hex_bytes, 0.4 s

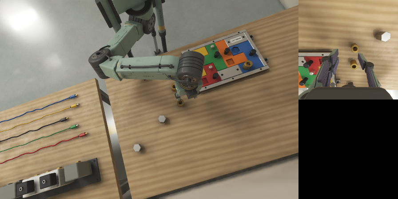R 49 668 218, 0 100 0, -96 0 -29, 56. Base. Camera 769, -16 94 29, 99 16 0

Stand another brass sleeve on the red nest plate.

846900ABC800800800885800800800
